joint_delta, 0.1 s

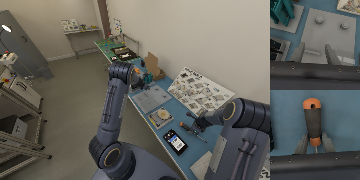R joints -21 52 -34 99 16 34 89, 485 -207 15, 1 4 -100, 97 -24 0, 34. L joints -11 45 -31 89 65 24 93, 652 247 126, 60 -22 -77, -34 -94 0, 50. Torso joints 580. Camera 45 40 736, 61 34 -72, 49 -87 0

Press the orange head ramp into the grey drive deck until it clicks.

R487483489502494518505500 L500500500500500500500500
